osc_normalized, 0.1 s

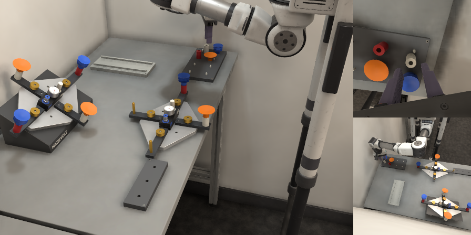R 541 -368 934, 0 0 -100, 37 -93 0, 32. Base. Camera 214 1105 1573, 25 -79 -56, -96 -29 -1

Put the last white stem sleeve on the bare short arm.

[0.015, 0.012, -0.045, 0.000, 0.000, 0.000, 0.41, 0.000, 0.000, 0.000]
